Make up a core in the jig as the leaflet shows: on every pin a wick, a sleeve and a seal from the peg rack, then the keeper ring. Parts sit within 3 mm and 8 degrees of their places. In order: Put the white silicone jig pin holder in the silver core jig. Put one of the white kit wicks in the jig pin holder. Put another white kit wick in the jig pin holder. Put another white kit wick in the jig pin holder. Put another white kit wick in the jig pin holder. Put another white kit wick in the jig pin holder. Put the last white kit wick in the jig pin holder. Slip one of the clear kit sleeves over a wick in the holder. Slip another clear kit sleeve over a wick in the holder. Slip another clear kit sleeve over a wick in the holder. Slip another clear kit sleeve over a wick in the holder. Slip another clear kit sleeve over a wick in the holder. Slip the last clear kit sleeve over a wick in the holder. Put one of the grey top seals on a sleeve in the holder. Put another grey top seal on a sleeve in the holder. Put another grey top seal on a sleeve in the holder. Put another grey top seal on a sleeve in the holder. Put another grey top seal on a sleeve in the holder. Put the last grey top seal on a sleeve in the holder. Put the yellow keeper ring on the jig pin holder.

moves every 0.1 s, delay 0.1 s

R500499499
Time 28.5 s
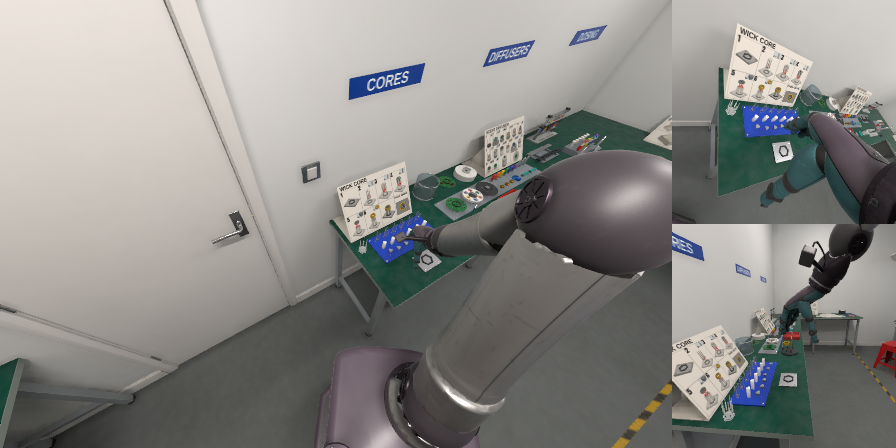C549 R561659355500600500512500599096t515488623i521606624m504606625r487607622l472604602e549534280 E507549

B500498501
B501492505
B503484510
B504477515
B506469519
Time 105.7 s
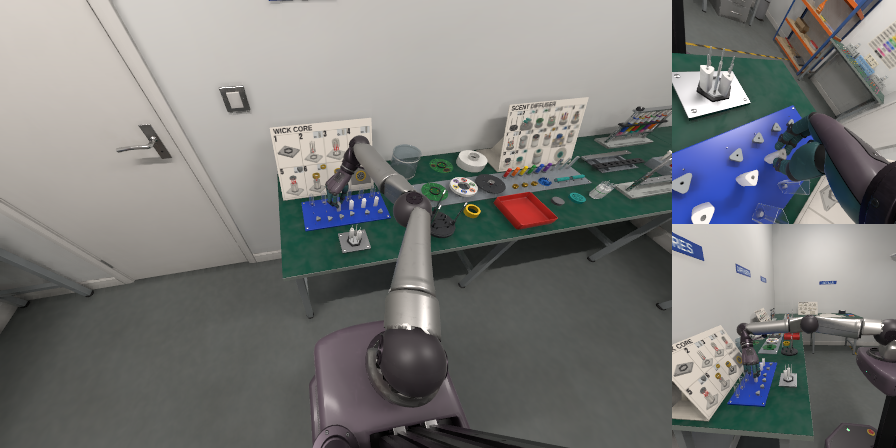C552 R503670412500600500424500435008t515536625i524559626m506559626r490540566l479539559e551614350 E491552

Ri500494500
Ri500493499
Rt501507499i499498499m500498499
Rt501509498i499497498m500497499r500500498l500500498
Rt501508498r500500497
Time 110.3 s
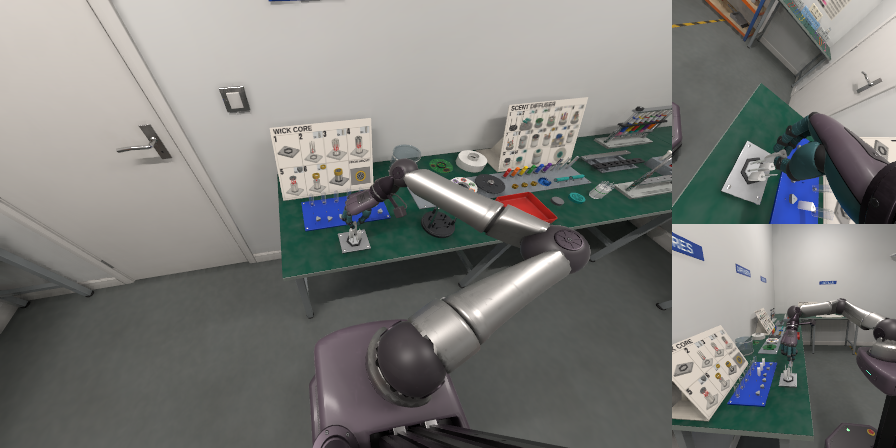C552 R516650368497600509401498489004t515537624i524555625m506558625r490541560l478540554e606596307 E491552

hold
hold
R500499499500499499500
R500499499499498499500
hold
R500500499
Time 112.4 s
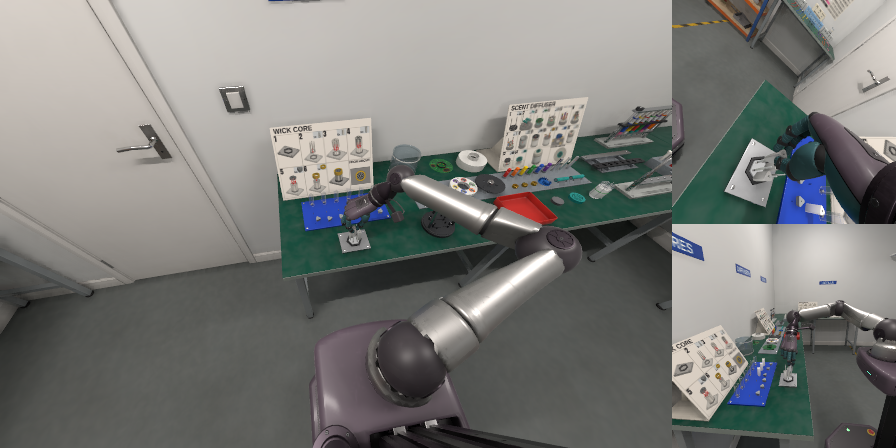C552 R516656368497600508401498487004t515537624i524555625m506558625r490541560l478540554e606599309 E491552

R499504499
R500499499
hold
R500499499
hold
hold
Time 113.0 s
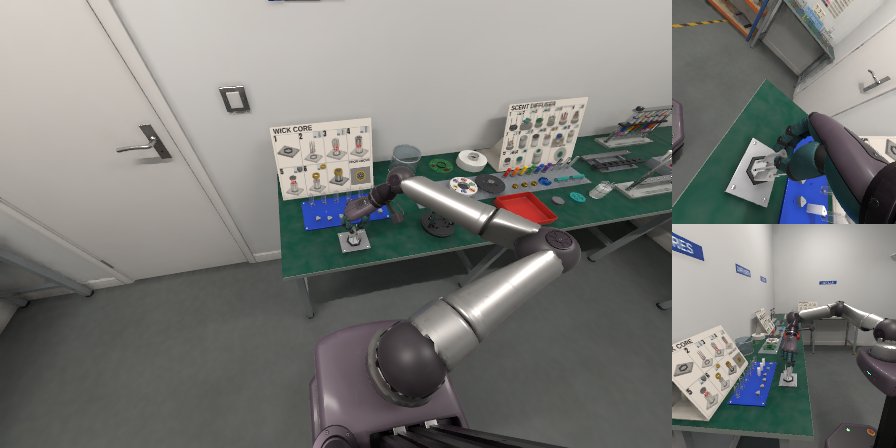C552 R516657368497600508401498487004t515538624i524555625m506557625r490541560l478540554e606599309 E491552

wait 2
Ri499499500l501500501
Rt501504499m500498499
Rr500500501
Rt500503499m500499499l500499501
Rr500500502
Rm500499500l500499501
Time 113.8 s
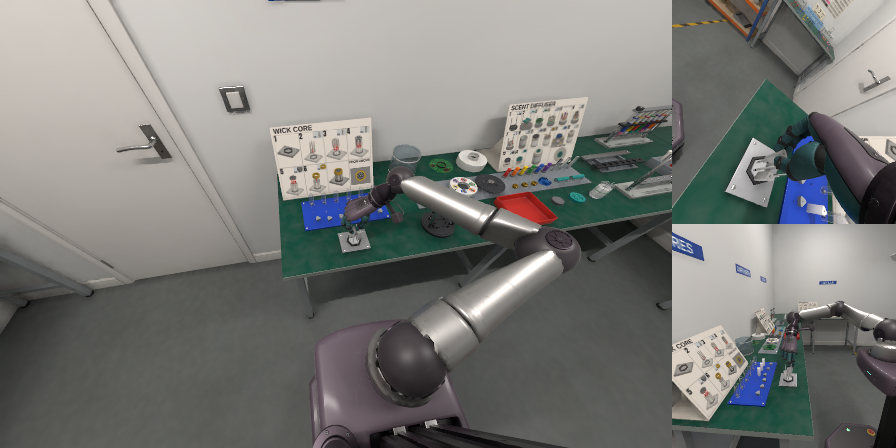C552 R516657368497600508401498487004t515538624i524556626m506558625r490541561l479540556e606599309 E491552

Rt500502500l500500501
Rr500500501l500500501
Rl500500501
Ri500499500
Rt500501500m500499500
Rt500499500i500501500m500501500r500500499l500500499
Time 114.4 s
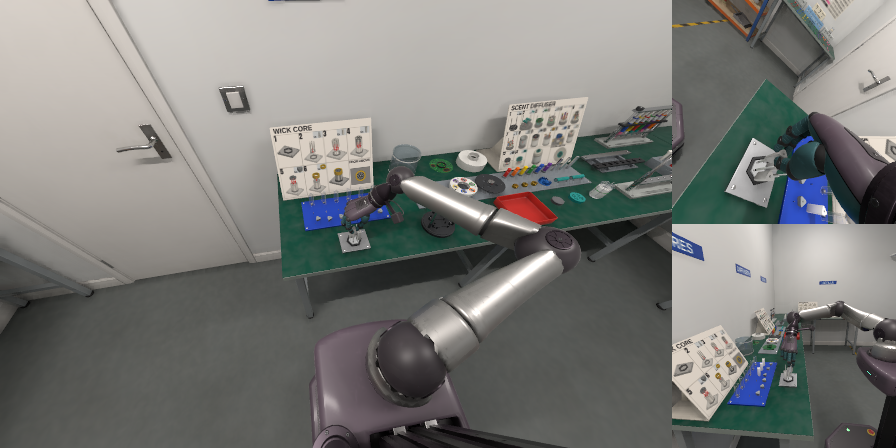C552 R516657368497600508401498487005t514537625i524556626m506558626r490541563l479539557e606599309 E491552

Rt500498500i500502500m500502500
hold
hold
hold
hold
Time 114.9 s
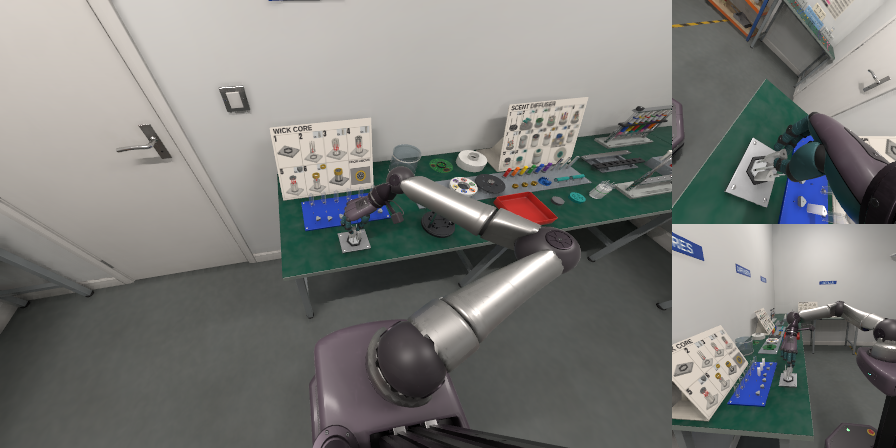C552 R516657368497600508401498487009t514535625i524558626m506560626r490541562l479539556e606599309 E491552

hold
hold
Rt500497500i500503500m500503500
hold
hold
Rm500499500r500500502l500500502
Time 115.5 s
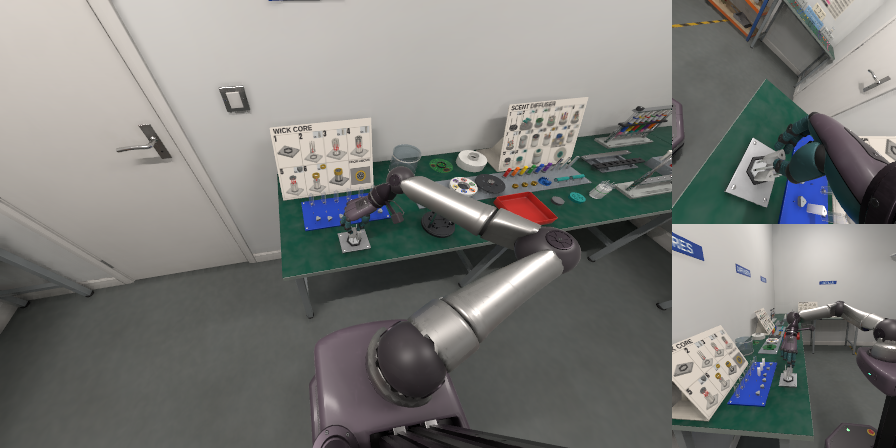C552 R516657368497600508401498487014t514533625i524561626m506563626r490541562l479539556e606599309 E491552

Rt501500500
hold
Rr500500502l500500502
Ri500500499r500499502
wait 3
R500495499t500494499i500507500m500506499
R500491500500499500500
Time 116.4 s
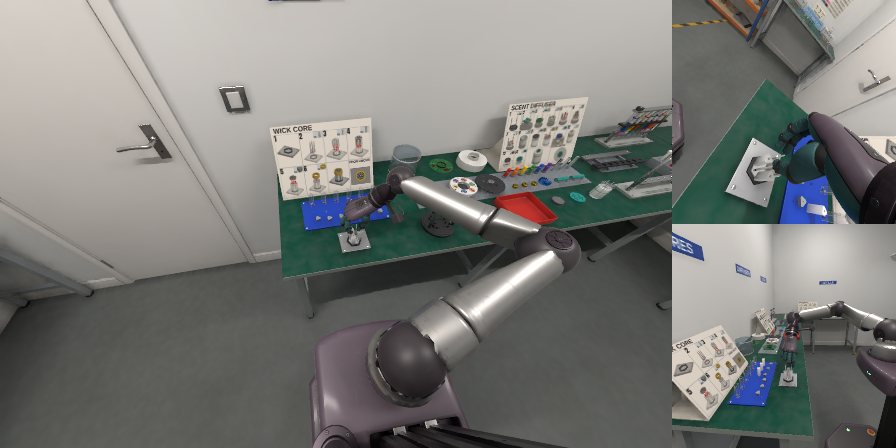C552 R516657368497600508401498487014t515532625i524561625m506561626r490540566l478539560e606599309 E491552

R500490507500497499500t500495500m500505500
R500492517499494499500
R499495532499491499500
R499497544498490499500
R498498552498489499500e467512544
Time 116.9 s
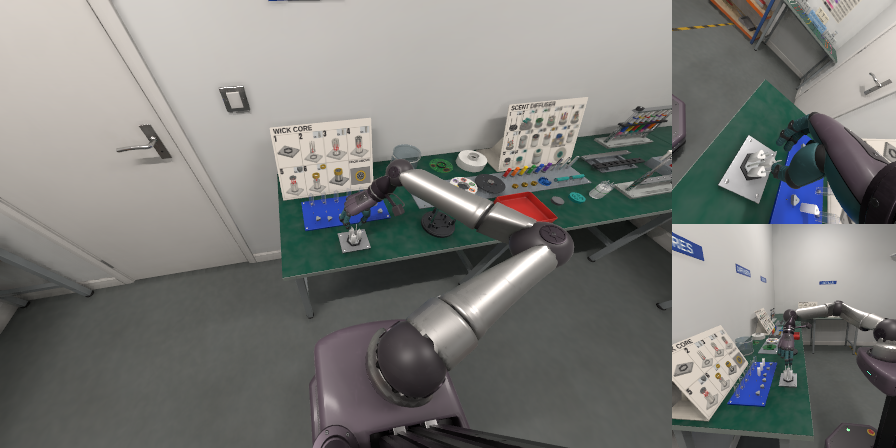C552 R516654375498600507402499480026t515526625i524568625m506567625r490540566l478539560e601599317 E491552

R498499556498488499500e461513547
R498502555498488498500e457513545
R499505554498488498500e452512544
R499509554498488498500e446514544
R499513555498488498500
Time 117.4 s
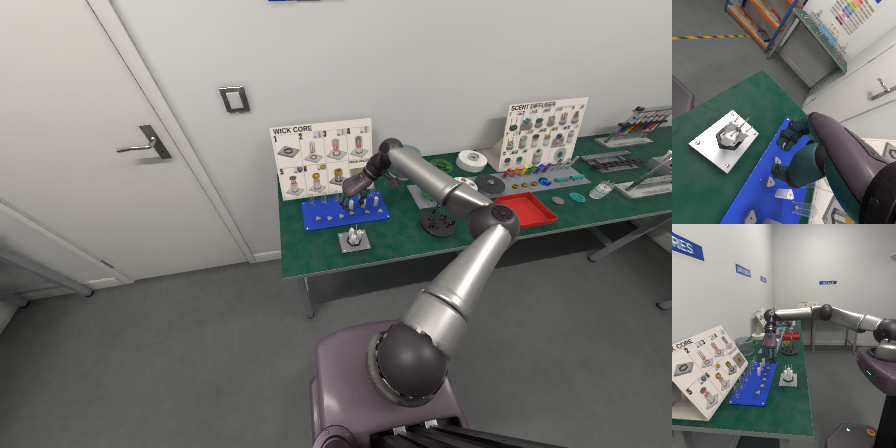C552 R516655396499600503406500465026t515526625i524568625m506567625r490540566l478539560e584605334 E491552

R501516550498488498500
R502519540498489498500
R502521525499492499500
R502524512
R502524504
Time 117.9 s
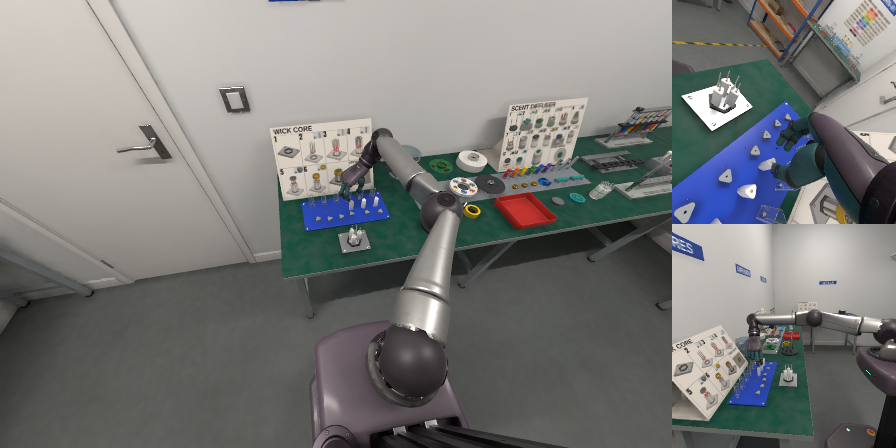C552 R516663413500600499412499452026t515526625i524568625m506567625r490540566l478539560e564611346 E491552

R501521501
R500516500
R499511499
R499506499
R499503499
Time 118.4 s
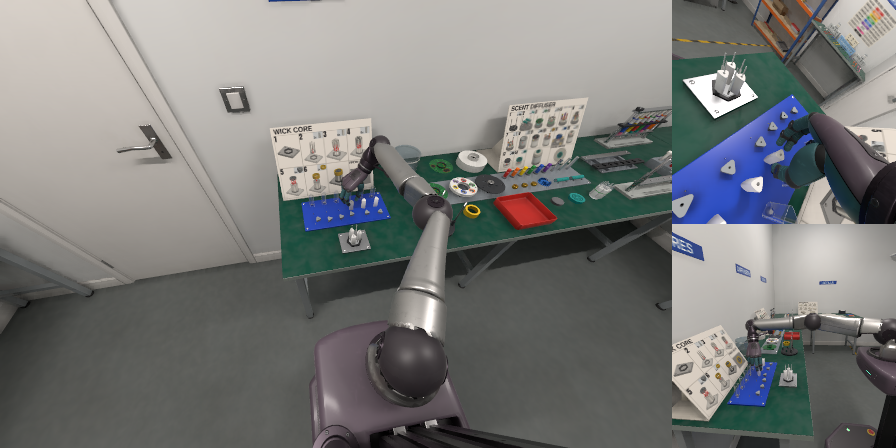C552 R517670414500600500413500451026t515526625i524568625m506567625r490540566l478539560e563614346 E491552

hold
hold
hold
Rt500507500i500496500m500495500
hold
Rt500506500i500496500m500495500
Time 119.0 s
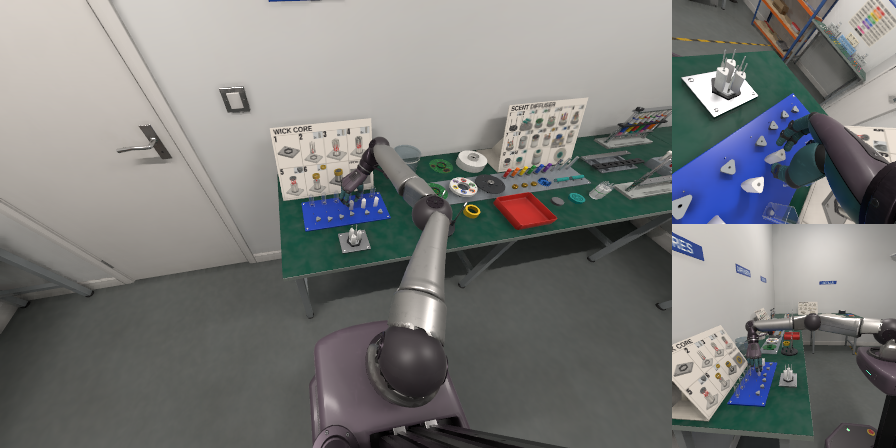C552 R516671414500600500413500451021t515530625i524566625m506565625r490540566l478539560e563614346 E491552

Rt500506500i500496500m500495500
Rt500505500i500496500m500495500
Rt500506500i500496500m500495500
Rt500501499i500495500m500494499
Ri499495500m500500499
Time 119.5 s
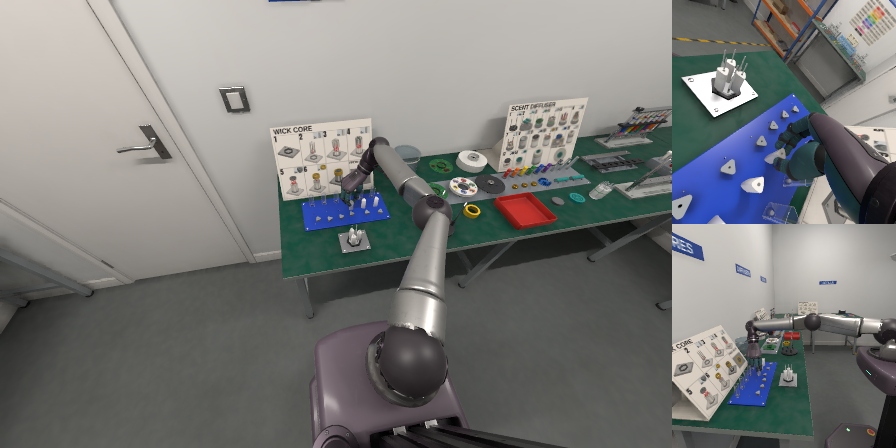C552 R516671414500600500413500451008t515536625i524560625m506558626r490540566l478539560e563614346 E491552

Ri499494500
Ri499494500
Rt500501500i500493499
Rt501505499i499497499m500499500l501500499
Rr500500498l501500498
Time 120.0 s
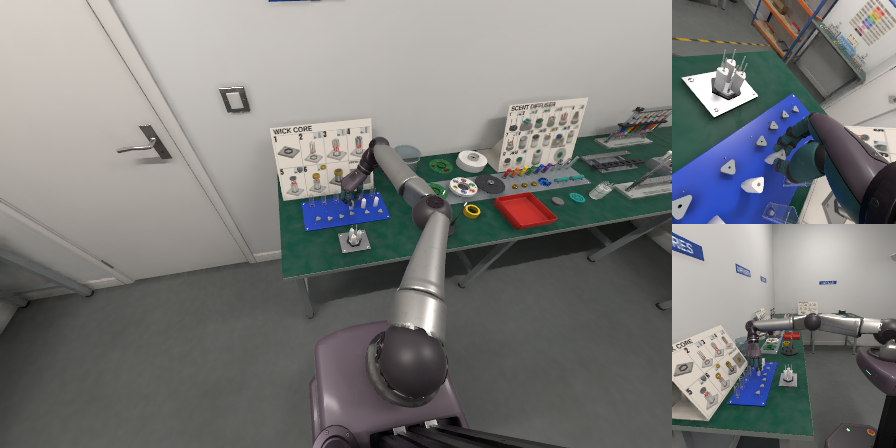C552 R516671414500600500413500451008t514534625i524555626m506558625r490540566l478539560e563614346 E491552

Rt501507499i499498499m500498500r500500497l501500497
Ri499496498
Rt501505499m500497499r500501498l500500498
hold
hold
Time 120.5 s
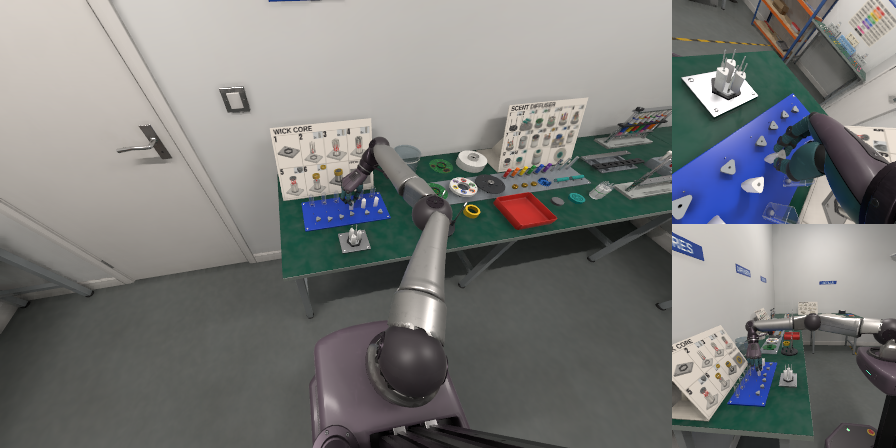C552 R516671414500600500413500451006t514536625i524555626m506558625r491540563l479539556e563614346 E491552

R500496499r499501498l500501499
R501491499
R500484498
R500478498e500493499
R500475497
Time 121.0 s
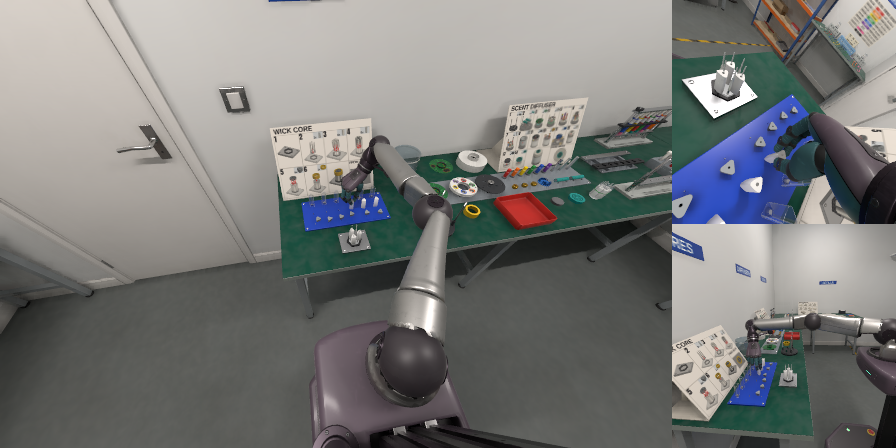C552 R517668414500600500413500451006t514536625i524555625m506557625r490541561l479540555e564612346 E491552

R500473495
R500472489500497500500
R501471481501494500500
R502471471501489501500
R504470463501485501500
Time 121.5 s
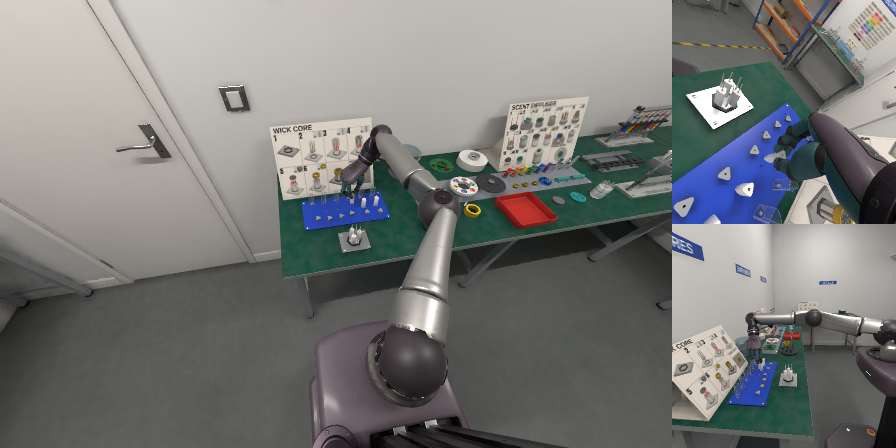C552 R517656410500600501415500448006t514536625i524555625m506557625r490541561l479540555e568605344 E491552

R505472456500483501500e527487485
R506474453500482501500
R506481452500482501500
R506487452501481501500
R506494451501481501500
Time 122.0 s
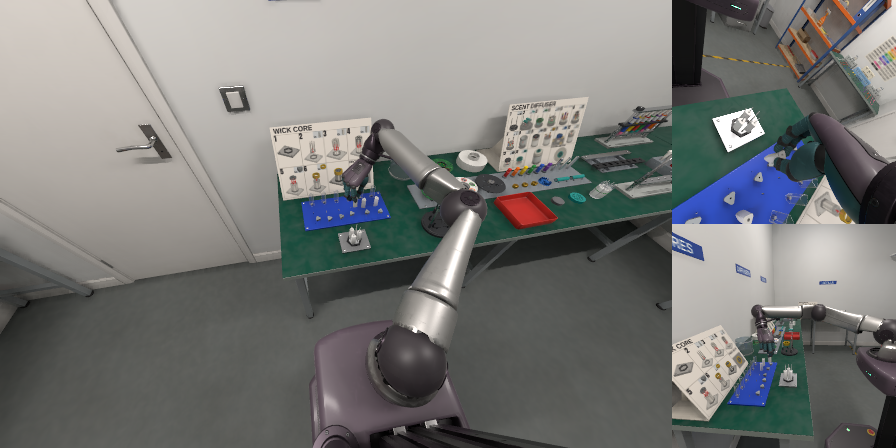C552 R518647393499600502429500429005t514536625i524555625m506557625r490541561l479540555e579600337 E491552

R506498451500481501500e524500483
R505500451500481501500e522498483
R503501453500482501500t500505498i500498499e518489483
R502501459500484501500e513487486
R502502468500486501500e509490490
